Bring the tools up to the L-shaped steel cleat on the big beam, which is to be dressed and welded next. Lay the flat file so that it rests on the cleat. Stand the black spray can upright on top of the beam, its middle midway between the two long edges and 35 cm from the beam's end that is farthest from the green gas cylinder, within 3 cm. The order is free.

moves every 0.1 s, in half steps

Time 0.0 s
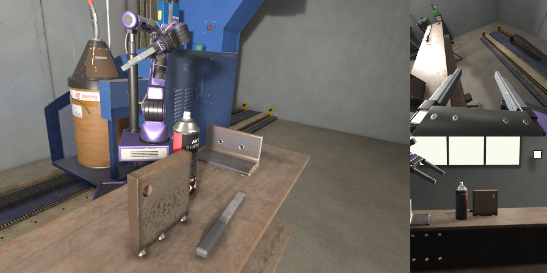C519 R433520464433548443449526582080e444492583

hold
R509504492
R523508480500500500472
R542516464502498501500
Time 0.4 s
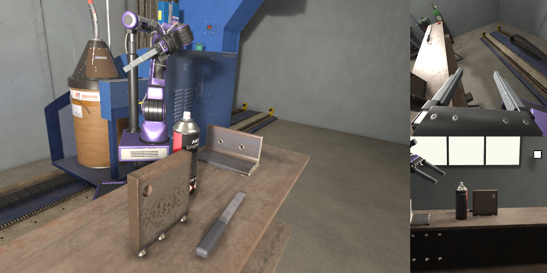C519 R436522461433548443449526582067e444491580

R562524449503496500500
R578530434503492500500
R588534424506486499500
R593536420507482500500
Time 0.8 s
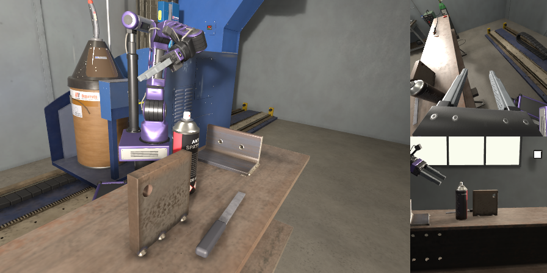C519 R453528446438550440443523579052e446486561

R593538420510478500500
R595538421512476501500
R595536421509476502500
R596536420509476502500
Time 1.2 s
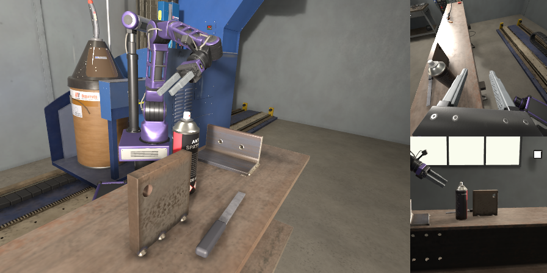C519 R473536429448555435430517570052e449486538

R595536421509476502500e520524395
R595536421509476502500e523530397
R592536419509476502500
R596536420510476503500
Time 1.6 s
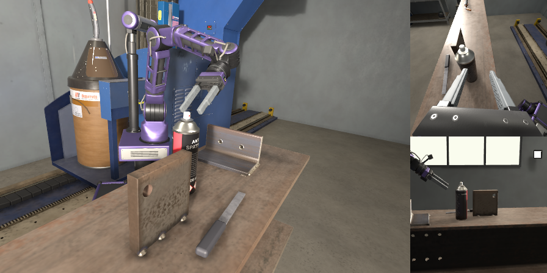C519 R493544411458560431419511558052e454493516

R595538421510476503500
R590542418509474502500
R581546413508474503500
R563556407508474503500e535568424
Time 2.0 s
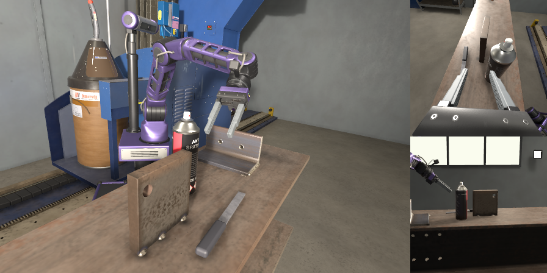C519 R511554393469564430410505544052e464505498

R545568404508474503500e526572427
R523574404506478502500e514568435
R504578405505480504500e508568440
R489576412503484502500
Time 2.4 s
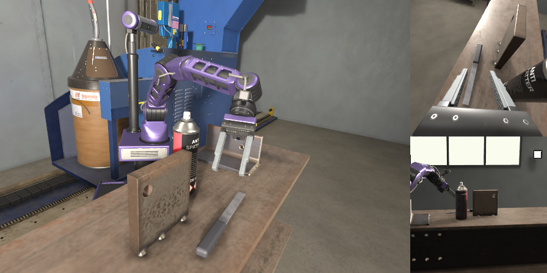C519 R515571373478568430405500530052e469521483

R484570422502488501500
R486554439
R488538456
R494518478
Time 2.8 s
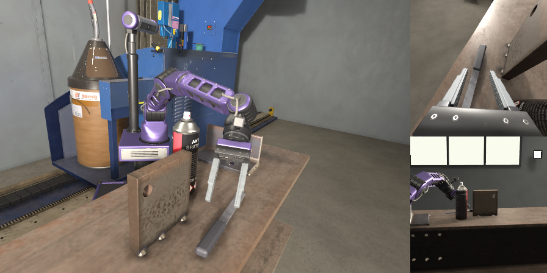C519 R512581362481568430404500527052e470533475

R497506490500498500500
hold
hold
R498502499
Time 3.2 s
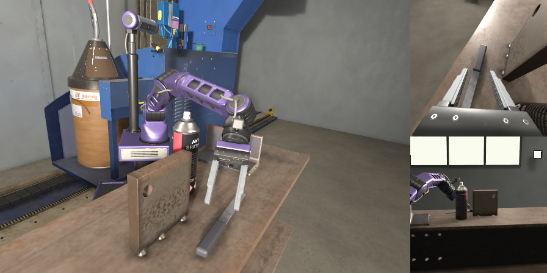C519 R512582361481568430403500526052e470534475

R497510488
R495522474
R495532464
R495532461
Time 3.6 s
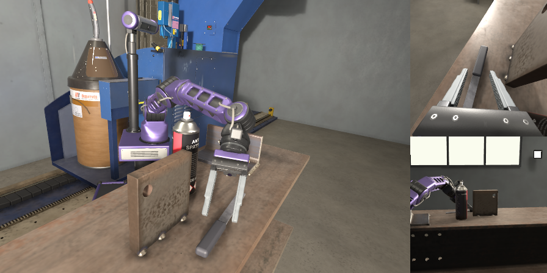C519 R511587355481569430403500526052e472540472

R495528466
R495520476
R497510488
hold
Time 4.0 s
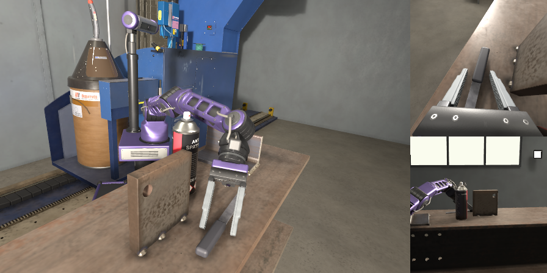C519 R510590351481568430403500526052e475548470

hold
R500502500500500500482
hold
hold
hold
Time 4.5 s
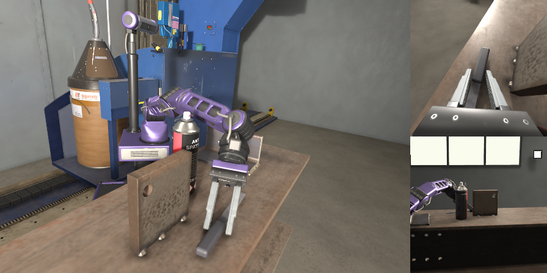C519 R510590351481568429403500526034e475548470

R500502500500500500493
hold
hold
hold
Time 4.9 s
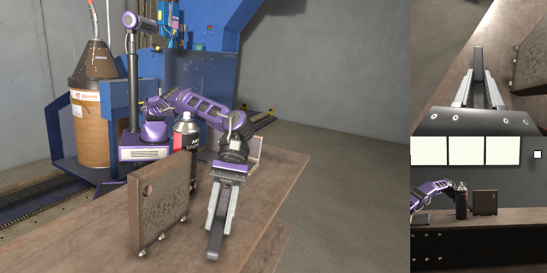C519 R510590351481568429403500526027e475548470

R500502500500500500490
R500502500500500500490
R501502498500500500490
R501502498500500500490
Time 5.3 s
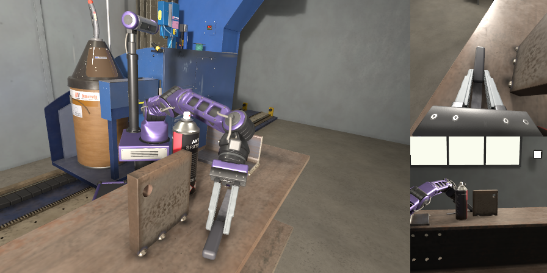C519 R510590351481568429403500526024e475548470

R500502500500500500490
R500502500
hold
hold
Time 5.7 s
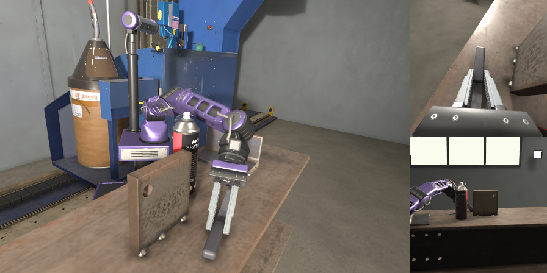C519 R510590351481568429403500526024e475548470

R502486504
R503466512500498500500
R505438529500496500500
R508422546501492498500
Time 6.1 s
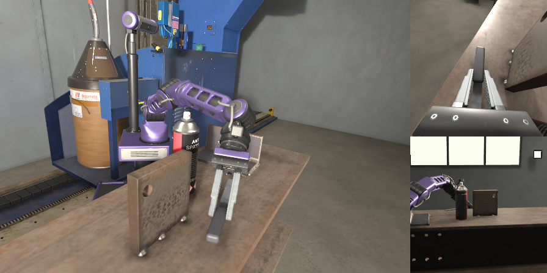C519 R511581355482568429403500524024e473541472

R514424561501478498500e436398532
R517434573501464498500e414390540
R520450583502454501500e410398549
R525462592502448501500
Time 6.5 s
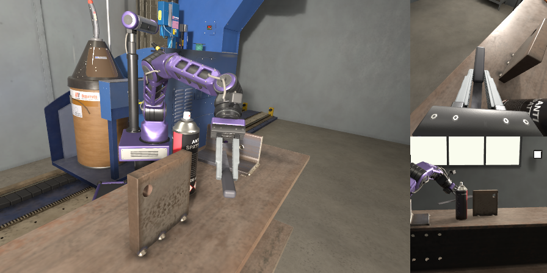C519 R515569372502568426400499496024e457519481

R527474593503446500500
R526478598503446500500
R526482598503444500500
R526482598503444500500e422474533
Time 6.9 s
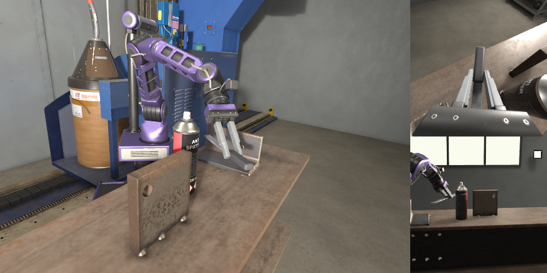C519 R521564393531568433409499458024e442505493

R525482599503444500500e417490520
R525484602503444500500e416504509
R525492602501444498500e416520494
R525506602501446498500e415542476
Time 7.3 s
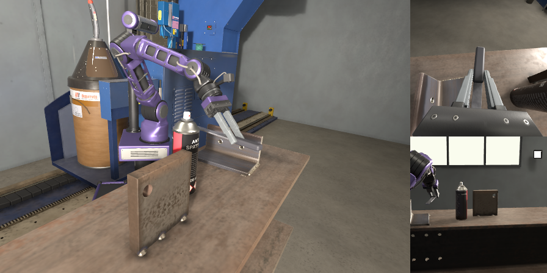C519 R527562415554568451433499426024e425505497

R521534594501454498500e423560459
R516566578500466500500e441562455
R511582551500480500500e471542468
R505582526
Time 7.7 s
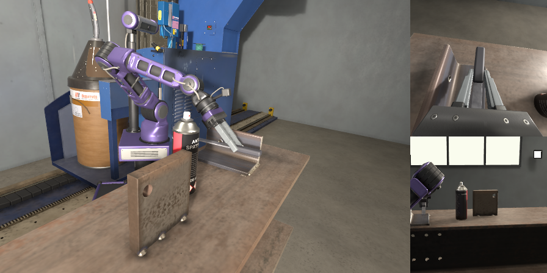C519 R530576429563568463450499413024e413515490

R501566508
R500546503
R500524500
hold
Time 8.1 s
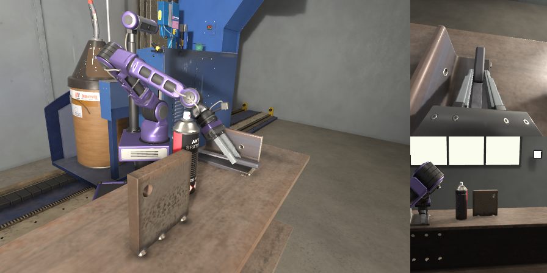C519 R530585430563568463450500413024e415515489

hold
R500500500
hold
R500504500
R500506500
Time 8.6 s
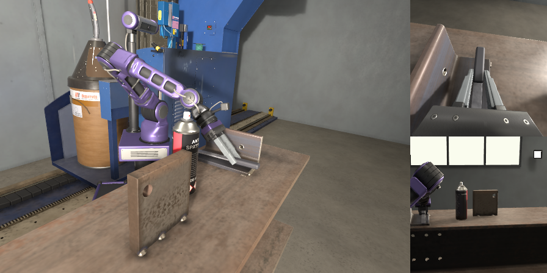C519 R530585430563568463450500413024e415515489

R500510500
R499510502
R499510502
R500500500
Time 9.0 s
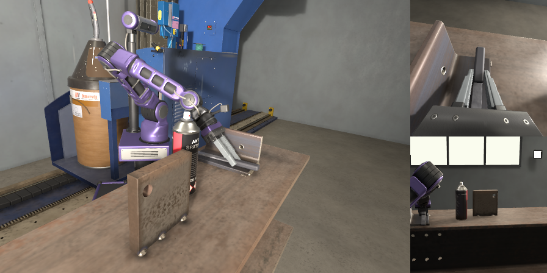C519 R530587430564568463450500413024e416514489

hold
hold
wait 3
R500500500500500500516
hold
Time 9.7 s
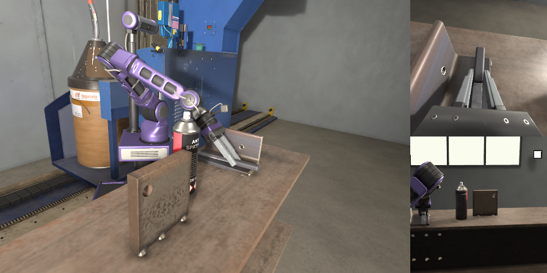C519 R530587430563568463450500413027e416515489

hold
hold
hold
hold
R494480501
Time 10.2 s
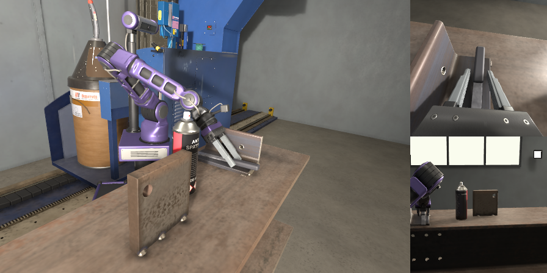C519 R530586430563568464450500413040e416515489

R486458499
R468434489502504501500
R455418476504512505540
R440410460507532510500
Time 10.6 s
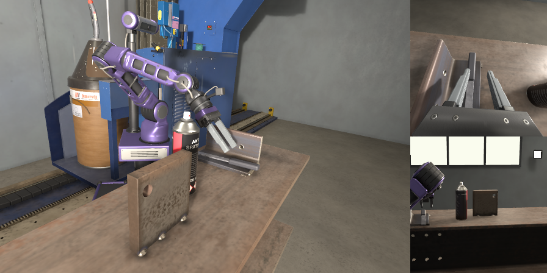C519 R522571426559570460444500417049e410514492

R430408450513552515500
R425408443517564518500
R422410441521570519500
R422412443523570515500
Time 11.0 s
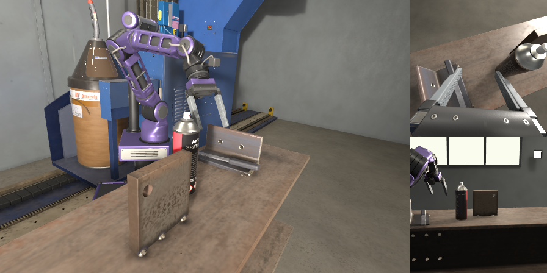C519 R506552414528582451413500452080e420503502

R424412445523570513500
R429420448521560509500
R439432451516546505500
R453460459509528504500
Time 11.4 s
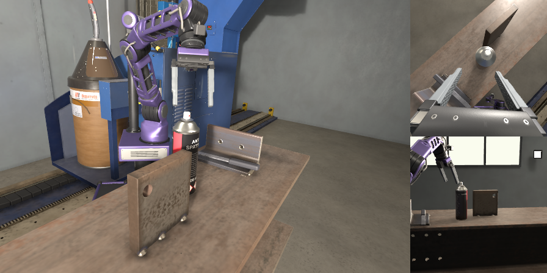C519 R491536404506590457401501489080e434503497

R471484468503514502500
R486496482
hold
hold
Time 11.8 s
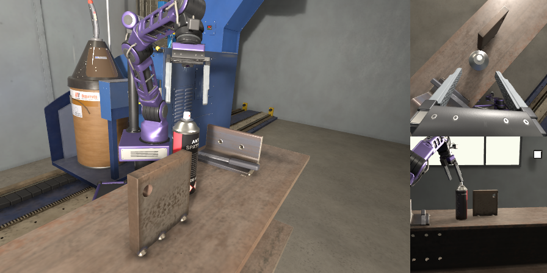C519 R489535401504590457400500492080e436505494

hold
R500514493
R501532486
R501552476e491518478
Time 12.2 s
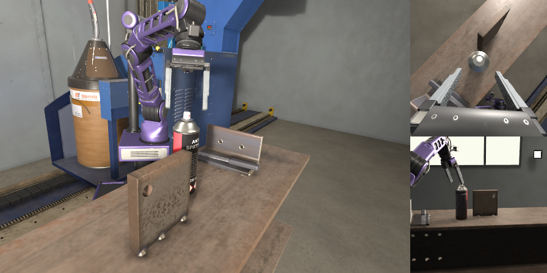C519 R489540398503590457400500492080e436506493

R503564470e492524471
R504574465
R504570468500500500500
R504558475
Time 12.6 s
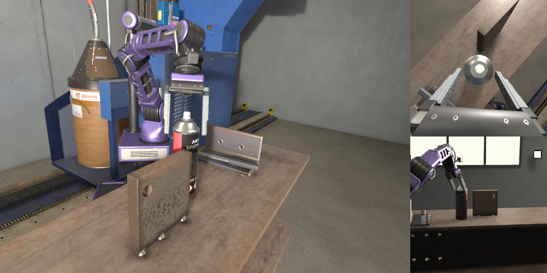C519 R489554392503591458400500492080e435511487

R503544480
R501534486
R500528487
R500516493
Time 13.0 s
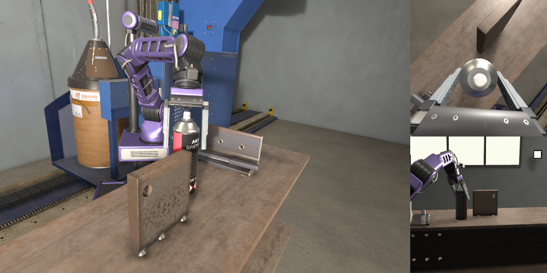C519 R490561389503590458400500492080e435514485

hold
R500500500
R498500499500500500460
R500500500500500500460
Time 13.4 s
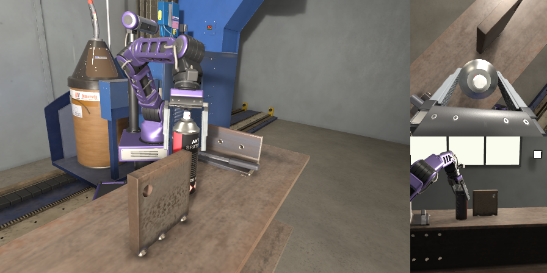C519 R490562388503590457400500492072e435514484

R500500500500500500460
R500500500500500500460
R500500500500500500490
R500500500500500500490
R500500500500500500490
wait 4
R502484504
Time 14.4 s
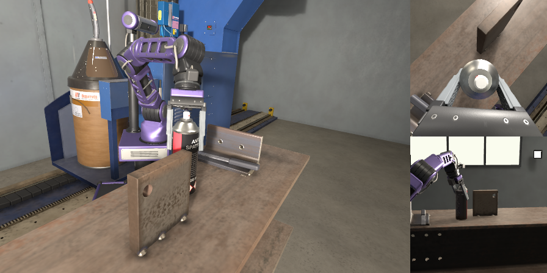C519 R490562388503590457400500492065e435514484

R508468509
R526454522500492500500
R545454537500482500500e507488510
R563466553500472500500e500486513
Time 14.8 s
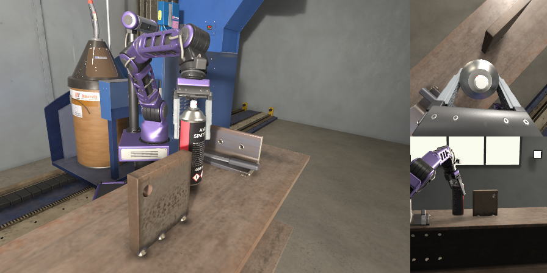C519 R495554393506591458401500486065e437512486

R571482562500464500500e499486514
R579496565500462500500e498490513
R576504563500462500500
R566512555500470500500
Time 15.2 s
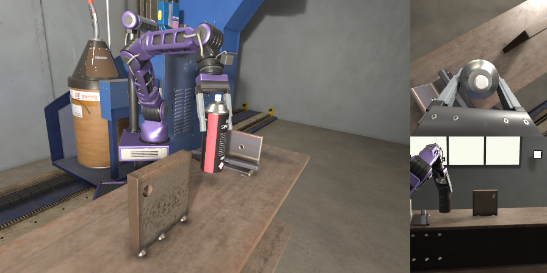C519 R511553406517590461408499460065e437510488

R552520547501480498500
R534524531501488498500
R516522515500496500500
R506514505
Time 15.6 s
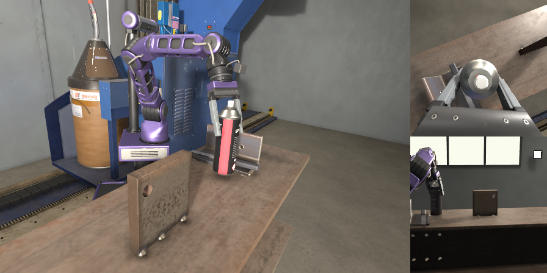C519 R520558412521591463413500451065e437509488

hold
hold
hold
R497500500
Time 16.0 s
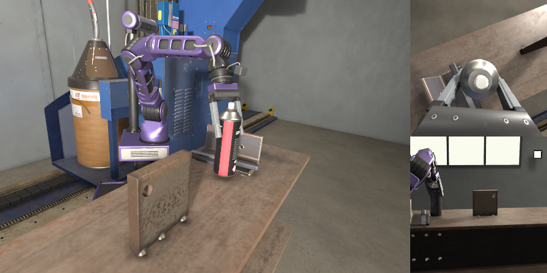C519 R520559413521591463413500451065e437509488

R497504500
R500508500
R500508500
R500508500
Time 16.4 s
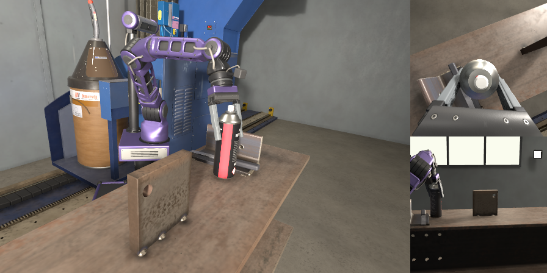C519 R520561412521590463413500451065e437510488

R499508502
R499510502
R499510502
R500498500
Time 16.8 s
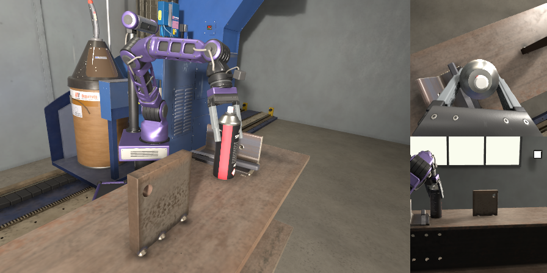C519 R520562413521590462413500451065e437509488

hold
hold
hold
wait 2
R500500500500500500515
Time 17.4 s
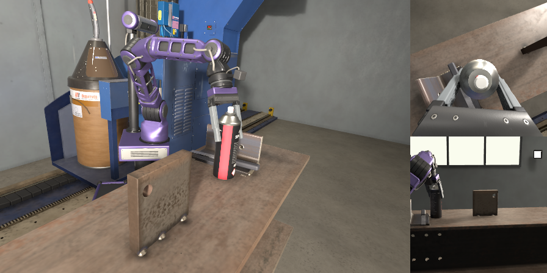C519 R520562413521590463413500451065e437510488

hold
hold
hold
R498492503
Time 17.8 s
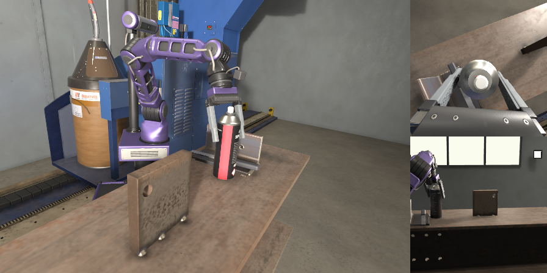C519 R520561413521590463413500451080e437510488

R496480509
R489462517
R486444522
R484428528
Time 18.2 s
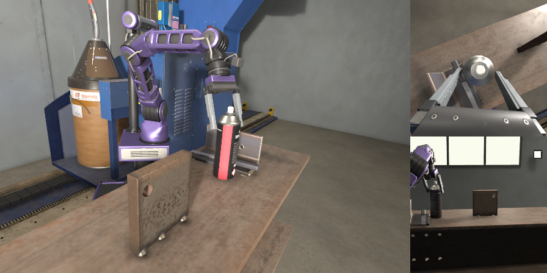C519 R518552417521590463413500451080e436506492

R482420534
R479414537e491476531
R478412536e493480530
R479416534
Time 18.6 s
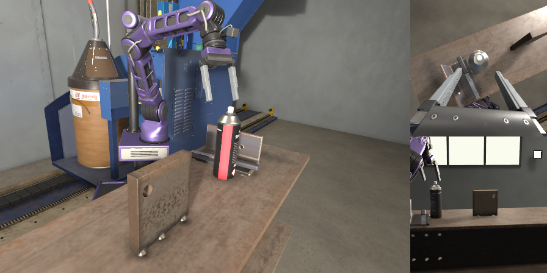C519 R513533424521590462413500451080e434501499

R483424532
R486438525
R489458517
R494474511
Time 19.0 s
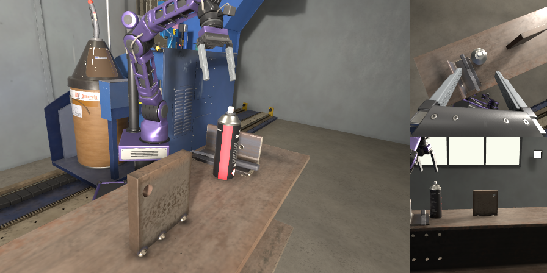C519 R511521429520590462413499451080e435498504

hold
hold
hold
hold
